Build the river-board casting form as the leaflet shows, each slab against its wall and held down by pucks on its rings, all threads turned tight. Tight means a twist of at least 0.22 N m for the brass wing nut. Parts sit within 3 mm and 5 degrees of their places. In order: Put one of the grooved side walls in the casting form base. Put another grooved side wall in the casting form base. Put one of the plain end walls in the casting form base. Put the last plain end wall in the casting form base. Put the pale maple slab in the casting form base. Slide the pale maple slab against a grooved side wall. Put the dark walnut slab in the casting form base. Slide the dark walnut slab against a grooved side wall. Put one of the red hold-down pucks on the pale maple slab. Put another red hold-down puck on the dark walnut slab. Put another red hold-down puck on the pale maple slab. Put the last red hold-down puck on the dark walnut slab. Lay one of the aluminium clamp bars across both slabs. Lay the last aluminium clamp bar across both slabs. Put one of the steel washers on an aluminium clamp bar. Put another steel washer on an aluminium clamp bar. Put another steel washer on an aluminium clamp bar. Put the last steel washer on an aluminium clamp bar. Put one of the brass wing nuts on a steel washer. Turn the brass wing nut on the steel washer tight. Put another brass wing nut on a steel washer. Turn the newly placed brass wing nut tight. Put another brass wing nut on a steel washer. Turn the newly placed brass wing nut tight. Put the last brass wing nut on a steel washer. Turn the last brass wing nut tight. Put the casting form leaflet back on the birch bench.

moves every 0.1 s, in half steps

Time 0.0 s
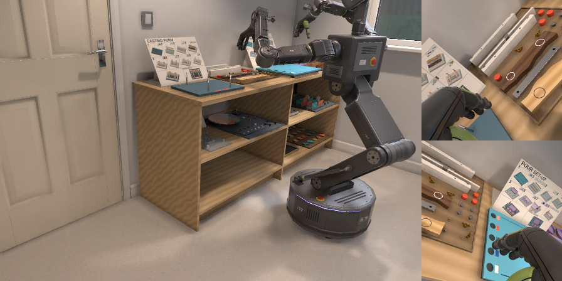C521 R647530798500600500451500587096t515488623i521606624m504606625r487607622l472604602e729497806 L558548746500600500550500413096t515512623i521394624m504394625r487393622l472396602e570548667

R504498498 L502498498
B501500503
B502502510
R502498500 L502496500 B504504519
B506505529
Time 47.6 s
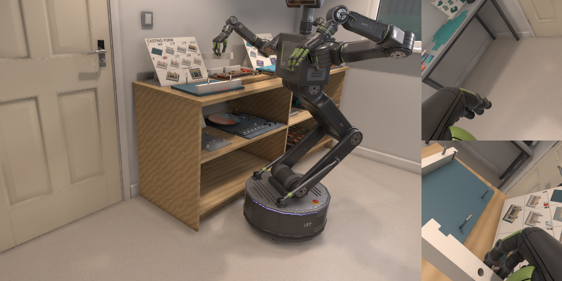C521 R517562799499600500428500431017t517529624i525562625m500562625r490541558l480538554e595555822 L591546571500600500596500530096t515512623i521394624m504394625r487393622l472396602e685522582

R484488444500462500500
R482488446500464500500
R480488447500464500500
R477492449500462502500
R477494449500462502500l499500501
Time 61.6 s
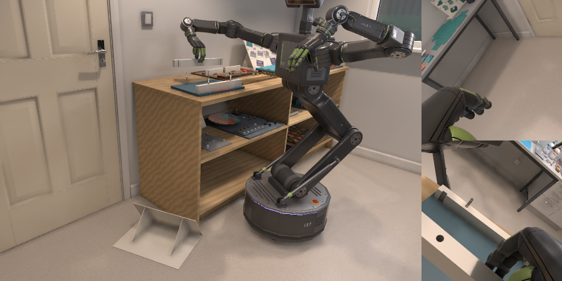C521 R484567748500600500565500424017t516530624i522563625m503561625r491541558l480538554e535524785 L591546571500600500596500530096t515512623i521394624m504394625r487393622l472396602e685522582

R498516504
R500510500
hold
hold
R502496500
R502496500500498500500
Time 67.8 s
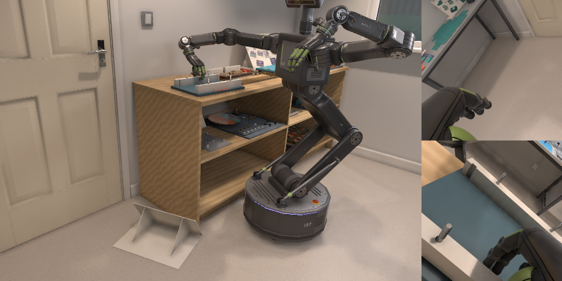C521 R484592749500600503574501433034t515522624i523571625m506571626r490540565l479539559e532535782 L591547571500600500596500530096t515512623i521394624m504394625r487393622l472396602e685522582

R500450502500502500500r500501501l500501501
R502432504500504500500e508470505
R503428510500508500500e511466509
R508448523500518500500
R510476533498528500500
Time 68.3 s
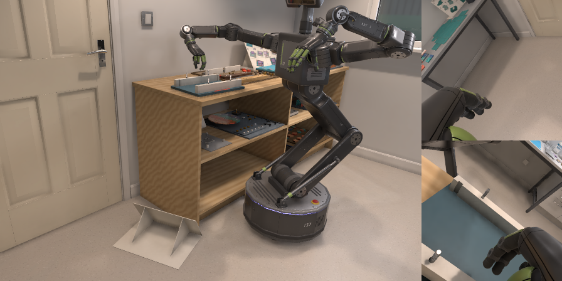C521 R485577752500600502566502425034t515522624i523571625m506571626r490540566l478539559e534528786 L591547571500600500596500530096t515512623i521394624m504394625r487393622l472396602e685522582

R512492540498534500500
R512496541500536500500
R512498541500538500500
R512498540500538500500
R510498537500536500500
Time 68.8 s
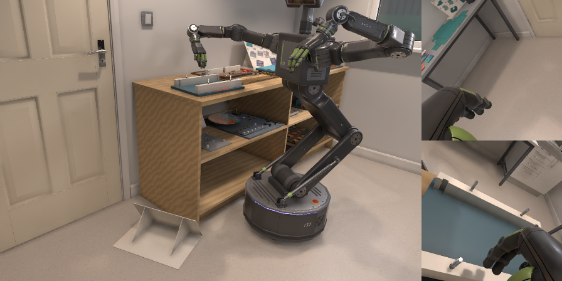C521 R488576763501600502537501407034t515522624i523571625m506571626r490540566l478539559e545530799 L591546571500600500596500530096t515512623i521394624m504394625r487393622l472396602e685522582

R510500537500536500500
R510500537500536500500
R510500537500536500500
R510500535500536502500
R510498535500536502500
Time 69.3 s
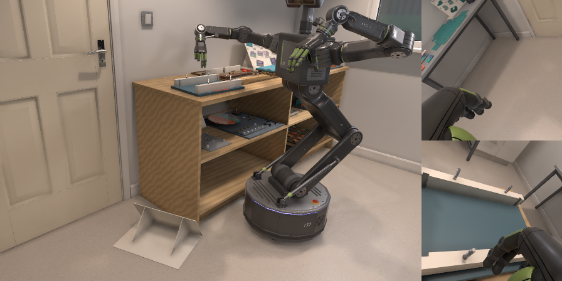C521 R490577774501600501503501400034t515522624i523571625m506571626r490540566l478539559e556533809 L591546571500600500596500530096t515512623i521394624m504394625r487393622l472396602e685522582

R510498535500536500500
R510500533500536500500
R508500533500538500500
R508500533500538500500
R509498531500536500500
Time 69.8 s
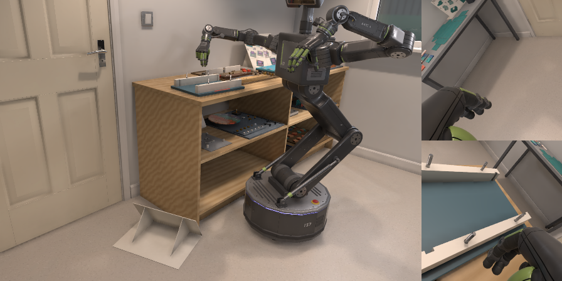C521 R493577783501600500467501405034t515522624i523571625m506571626r490540566l478539559e569537816 L591546571500600500596500530096t515512623i521394624m504394625r487393622l472396602e685522582

R507498531500536502500
R506498533500536500500
R508500533500536500500
R508500533500536500500e537524510
R508502533502536500500e535524508
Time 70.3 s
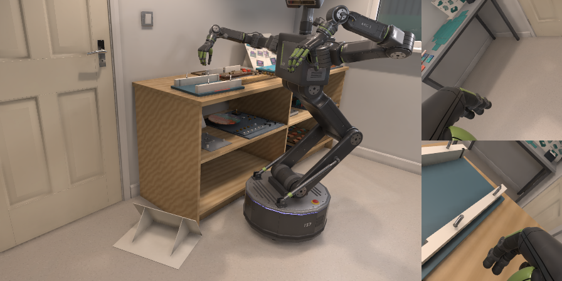C521 R496577793501600499437500422034t515522624i523571625m506571626r490540566l478539559e579543820 L591546571500600500596500530096t515512623i521394624m504394625r487393622l472396602e685522582

R509500531502536500500e534526506
R507498531500536500500e534522506
R507502531500536500500e532516505
R508502533500536500500e532514505
R508500533500536500500e530516503
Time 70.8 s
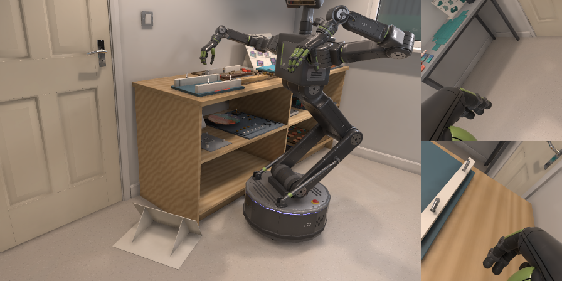C521 R498577802500600499414499448034t515522624i523571625m506571626r490540566l478539559e588548822 L591546571500600500596500530096t515512623i521394624m504394625r487393622l472396602e685523582

R508502533500538500500
R507502531500538500500
R506502533502536500500
R506500533502536500500
R508502535500536500500
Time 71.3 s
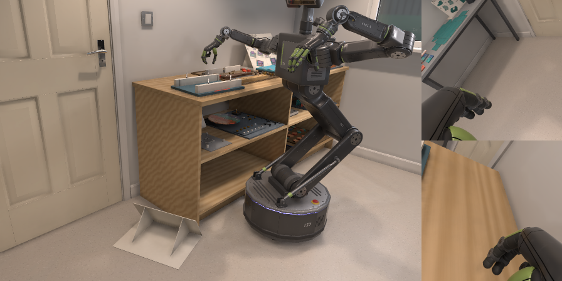C521 R501578812499600499402499482034t515522624i523571625m506571626r490540566l478539559e595551823 L591546571500600500596500530096t515512623i521394624m504394625r487393622l472396602e685522582

R508502537500536500500
R508500537500536500500e512508499
R510500537502536498500e510508499
R510502537502536498500e512506499
R510502539500536500500e512504499
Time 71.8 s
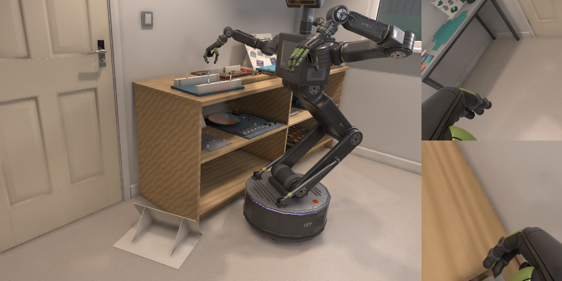C521 R504578823499600499401499516034t515522624i523571625m506571626r490540566l478539559e599553823 L591546571500600500596500530096t515512623i521394624m504394625r487393622l472396602e685522582

R510502541500536500500e510504499
R511502543502536500500
R511502545502536500500
R511500549500538500500
R511502549500536498500
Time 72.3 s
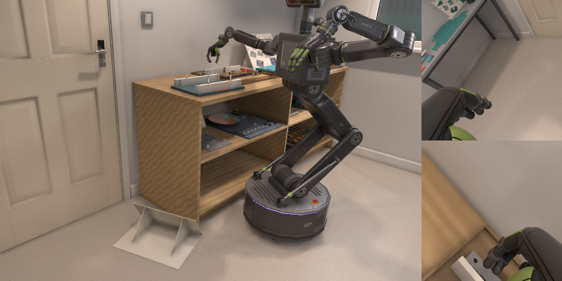C521 R507579836499600499413499549034t515522624i523571625m506571626r490540566l478539559e602553822 L591546571500600500596500530096t515512623i521394624m504394625r487393622l472396602e685522582

R513502550502534498500
R513502550502532500500
R510506539502526500500
R505512527502518500500
R500516514500510500500e498506500
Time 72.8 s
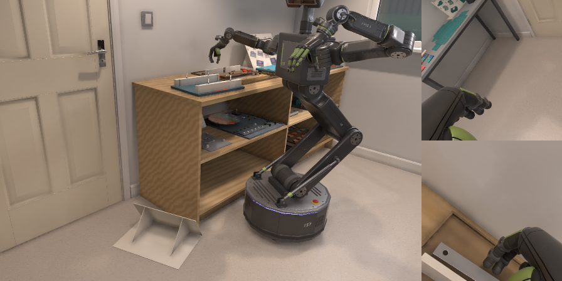C521 R510581847499600500427499568034t515522624i523571625m506571626r490540566l478539559e602552823 L591546571500600500596500530096t515512623i521394624m504394625r487393622l472396602e685522582

R499516506e502510498
R500510500
hold
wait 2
R498498498
hold
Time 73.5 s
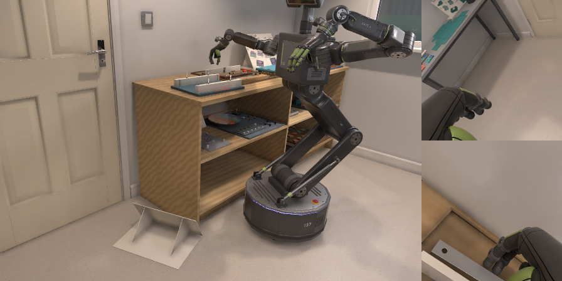C521 R510583847499600500428499569034t515522624i523571625m506571626r490540566l478539559e603553822 L591546571500600500596500530096t515512623i521394624m504394625r487393622l472396602e685522582

R496498496
hold
hold
hold
R496516498t500503499i500498499m500498499
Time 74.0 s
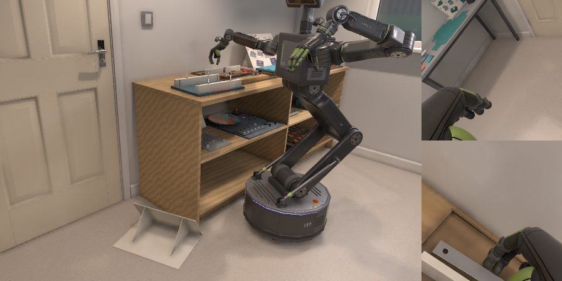C521 R510583847499600500427499569034t515522624i523571625m506571626r490540566l478539559e602553822 L591546571500600500596500530096t515512623i521394624m504394625r487393622l472396602e685522582

R496532496500500498500t501515496i500492498m500492497r500500498l501500498
R498536496t500505499i500497499m500497499r500499500l501500500
R498534498t501516496i499492499m500492498r500500498l500500498
R498532498502502500500t499495503i500502502m500502502r500500501l500500501
R500526498t500505500i500498500m500497500r500501500l500500499
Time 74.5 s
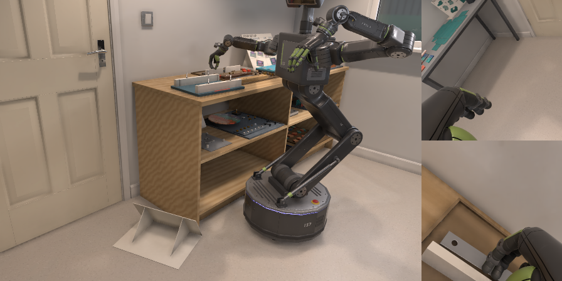C521 R510592846500600501428499569013t516536622i523564624m506564624r490540564l479539558e603553822 L591546571500600500596500530096t515512623i521394624m504394625r487393622l472396602e685522582

R500520498500500500500t499490503i501504501m500504502r500500502l500500501
R498516498t500494501l500500501
hold
R498500500
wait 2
Rt500506500i500495500m500495500
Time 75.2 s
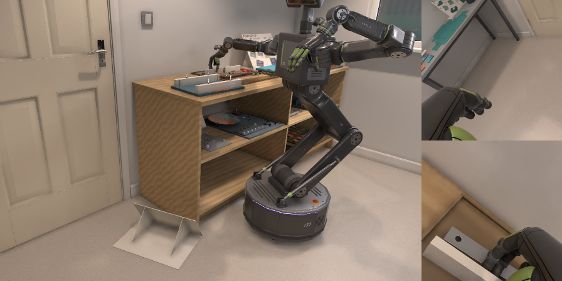C521 R510596846499600500428499569026t515526624i524567625m506567626r490540566l478539560e604554822 L591546571500600500596500530096t515512623i521394624m504394625r487393622l472396602e685522582

hold
Ri500495500m500494500
Rt500504500i500495500m500494500
Rt500504500i500495500m500494500
Rt500504500i500495500m500494500
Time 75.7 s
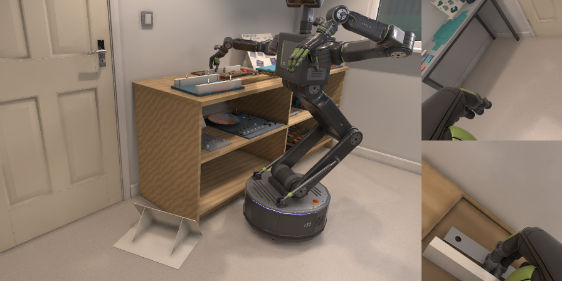C521 R510596846499600500428499569011t515533624i524560626m506559626r490540566l478539560e604554822 L591546571500600500596500530096t515512623i521394624m504394625r487393622l472396602e685522582

Rt500504500i500495500m500499500
Rt500501500i500499500m500498499
Rt502517494i498492497m499491495r500500498l501500499
Rt504532485i496485493m499483491r500500497l501500497
Rt506542475i496479489m498478487
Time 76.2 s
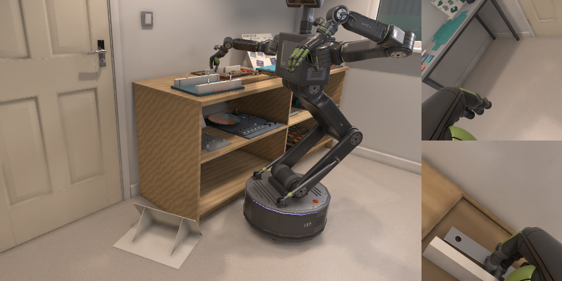C521 R510596846499600500428499569007t515536624i523557625m507557625r490540565l479539558e604554822 L591546571500600500596500530096t515512623i521394624m504394625r487393622l472396602e685522582

Rt506540477r500500497
Rt505540477i498478490r500500497l501500498
Rm498478487l501500498
Ri500477489r500500497l500500498
Ri498477489l501499499
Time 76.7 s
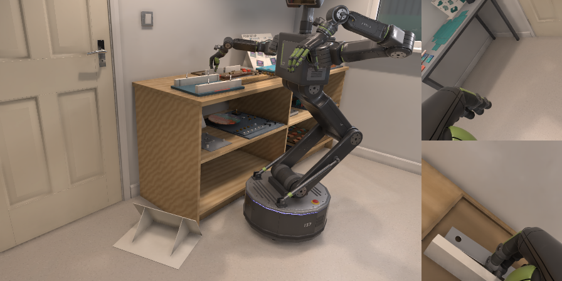C521 R510596846499600501428499569005t515537624i523558625m506557625r490540561l479539555e604554822 L591546572500600500596500530096t515512623i521394624m504394625r487393622l472396602e685522582

hold
hold
hold
hold
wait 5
R498480498
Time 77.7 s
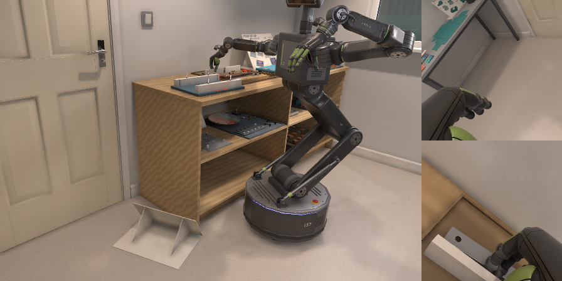C521 R510596846499600500428499569005t515537624i522558625m505557625r491540560l480538554e604554822 L591546571500600500596500530096t515512623i521394624m504394625r487393622l472396602e685522582

R498458496e496504500
R497438488500498500500
R492428477500494500500
R484444446500484498500
R475466417500476498500
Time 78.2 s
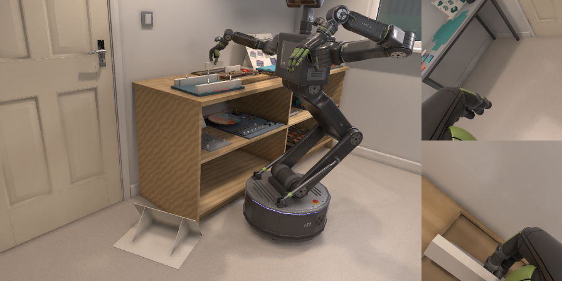C521 R508582840499600500424499565005t515537624i522558625m505557625r491540560l480538554e601552823 L591546571500600500596500530096t515512623i521394624m504394625r487393622l472396602e685522582

R473480400500474500500e480498500
R471484396500472500500
R471484396500472500500
R471486396500472500500
R471486396498470500500
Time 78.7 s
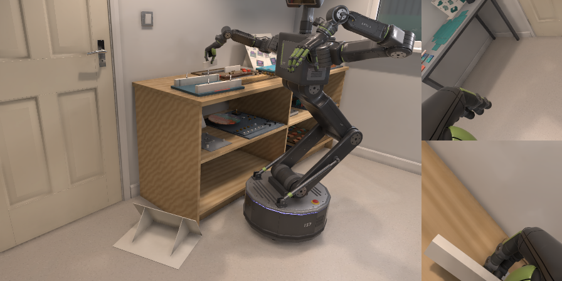C521 R501577813499600501410499543005t515537624i522558625m505557625r491540560l480538554e594549823 L591546571500600500596500530096t515512623i521394624m504394625r487393622l472396602e685522582

R469486396498470500500
R469486398500472500500
R469486398500472500500
R469488396500470500500
R469490396500470500500
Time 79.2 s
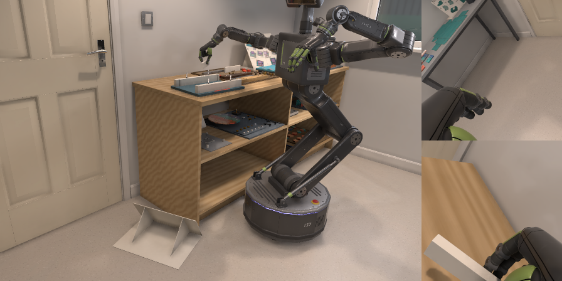C521 R493574784499600501401499516005t515537624i522558625m505557625r491540560l480538554e580542821 L591546571500600500596500530096t515512623i521394624m504394625r487393622l472396602e685522582

R471492398498470500500
R471492398498472500500
R471494398498472500500
R471494398498470500500e439470467
R471496400500470500500e436470461
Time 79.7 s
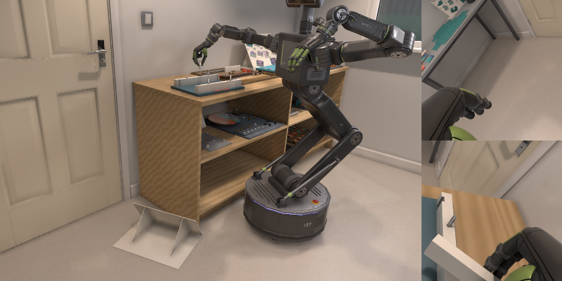C521 R485573756500600500401500488005t515537624i522558625m505557625r491540560l480538554e562534813 L591546571500600500596500530096t515512623i521394624m504394625r487393622l472396602e685522582

R471496400500470502500e437470455
R471500398498470500500
R471498398498470500500
R471500398500470502500
R471502398500470502500
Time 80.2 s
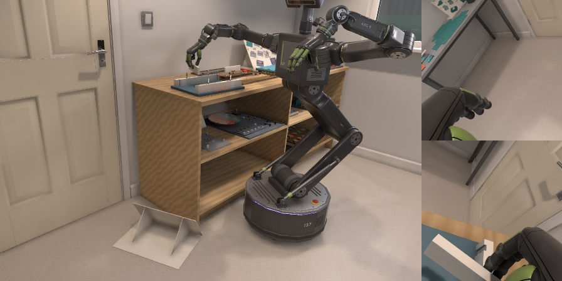C521 R477573727500600500408500460005t515537624i522558625m505557625r491540560l480538554e545528799 L591546571500600500596500530096t515512623i521394624m504394625r487393622l472396602e685522582

R472502402498472500500
R476506411498474500500e455488437
R483512434500480502500e467498452
R488518459500486502500e479506470
R494524481
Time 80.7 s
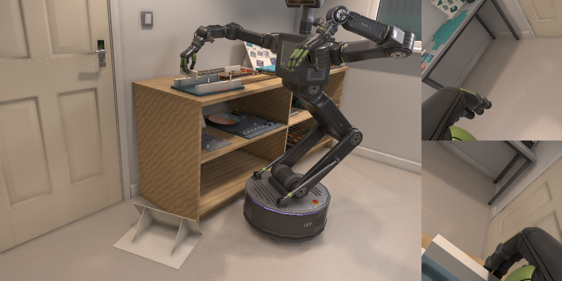C521 R471576706500600500419500441005t515537624i522558625m505557625r491540560l480538554e534527784 L591547571500600500596500530096t515512623i521394624m504394625r487393622l472396602e685522582

R498520496
R502510502
R502502502
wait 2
R500498502
hold
